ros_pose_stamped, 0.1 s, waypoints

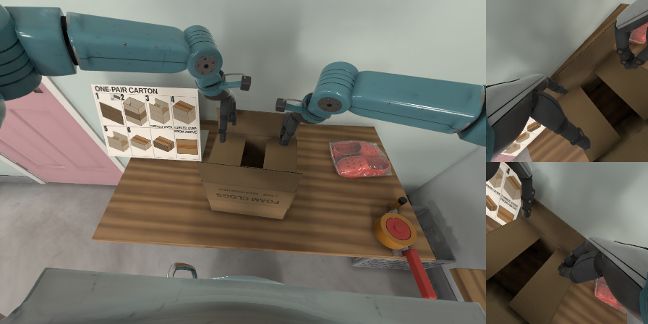R 482 -84 1095, -23 19 -95, 97 1 -24, 0, tips 16 47 123, 22 52 125, 7 48 124. L 499 76 1118, -36 -4 -93, -93 10 35, 96, tips 15 12 123, 21 -104 125, 4 -118 121. Base. Head 4 54. Camera 99 5 1516, 59 4 -81, 7 -100 0
right_pose: {position: {x: 0.4819, y: -0.0839, z: 1.0955}, orientation: {x: -0.704, y: -0.694, z: 0.016, w: 0.151}}
right_gripper: {position: 0.0000}
right_thumb: {thumb_x: 0.0159, thumb_y: 0.0471, thumb_z: 0.1226}
right_index: {index_x: 0.0218, index_y: 0.0521, index_z: 0.1255}
right_middle: {middle_x: 0.0075, middle_y: 0.0483, middle_z: 0.1242}
left_pose: {position: {x: 0.4986, y: 0.0760, z: 1.1178}, orientation: {x: 0.662, y: -0.727, z: -0.107, w: 0.147}}
left_gripper: {position: 0.0960}
left_thumb: {thumb_x: 0.0154, thumb_y: 0.0122, thumb_z: 0.1230}
left_index: {index_x: 0.0212, index_y: -0.1036, index_z: 0.1249}
left_middle: {middle_x: 0.0041, middle_y: -0.1185, middle_z: 0.1209}
base: {forward: 0.0000, left: 0.0000, turn_left: 0.000}
head: {pan: 0.070, tilt: 0.942}

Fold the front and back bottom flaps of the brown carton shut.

right_pose: {position: {x: 0.4509, y: -0.0838, z: 1.1314}, orientation: {x: -0.688, y: -0.718, z: -0.004, w: 0.105}}
right_thumb: {thumb_x: 0.0198, thumb_y: 0.0767, thumb_z: 0.1055}
right_index: {index_x: 0.0190, index_y: 0.0294, index_z: 0.1133}
right_middle: {middle_x: 0.0047, middle_y: 0.0385, middle_z: 0.1184}
left_pose: {position: {x: 0.5061, y: 0.0685, z: 1.1623}, orientation: {x: 0.618, y: -0.761, z: -0.149, w: 0.130}}
left_gripper: {position: 0.0959}
left_thumb: {thumb_x: 0.0155, thumb_y: 0.0125, thumb_z: 0.1231}
left_index: {index_x: 0.0211, index_y: -0.1048, index_z: 0.1244}
left_middle: {middle_x: 0.0041, middle_y: -0.1088, middle_z: 0.1245}
base: {forward: 0.0001, left: 0.0001, turn_left: 0.000}
head: {pan: 0.068, tilt: 0.943}
